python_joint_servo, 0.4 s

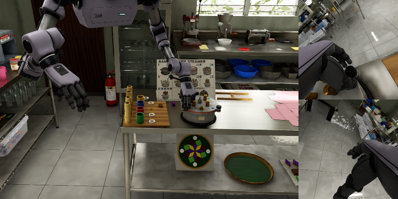R joints 11 30 122 48 -92 -12, 481 -310 413, 0 0 -100, 82 57 0, 96, tips 15 -12 123, 26 105 124, 5 106 125, -16 106 122, -40 102 103. L joints -44 30 108 34 -26 -15, 209 378 119, -1 0 -100, -96 30 1, 40, tips 15 -19 124, 23 -74 125, 5 -74 125, -11 -40 66, -27 -38 59. Torso joints 706. Base. Camera 1321 -464 806, -79 43 -43, 48 88 0
right.servo_j([0.200, 0.530, 2.132, 0.839, -1.606, -0.201])
right.gripper.move(0.096)
right.move_thumb(0.015, -0.012, 0.123)
right.move_index(0.026, 0.105, 0.124)
right.move_middle(0.005, 0.106, 0.125)
right.move_ring(-0.016, 0.106, 0.122)
right.move_little(-0.040, 0.102, 0.103)
left.servo_j([-0.776, 0.529, 1.888, 0.599, -0.453, -0.254])
left.gripper.move(0.040)
left.move_thumb(0.015, -0.019, 0.124)
left.move_index(0.023, -0.074, 0.125)
left.move_middle(0.005, -0.074, 0.125)
left.move_ring(-0.011, -0.040, 0.066)
left.move_little(-0.027, -0.038, 0.059)
torso.move(0.706)
base.move(0.000, 0.000, 0.000)

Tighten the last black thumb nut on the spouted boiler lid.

right.servo_j([0.201, 0.527, 2.132, 0.836, -1.608, -0.202])
left.servo_j([-0.749, 0.255, 1.807, -0.345, -0.529, 0.878])
left.move_ring(-0.011, -0.040, 0.065)
left.move_little(-0.027, -0.038, 0.060)
